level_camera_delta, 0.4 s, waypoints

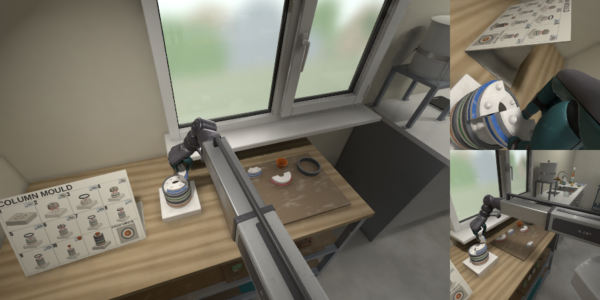R -173 664 607, 1 98 19, -98 6 -21, 6, tips 15 27 122, 16 65 123, 7 32 70, -8 29 64, -17 31 57. Base. Camera 883, 0 68 74, 100 0 0

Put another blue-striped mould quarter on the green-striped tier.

R501504500500500501494t502514496i500491498m500500500r499500500l501500501 B500500500
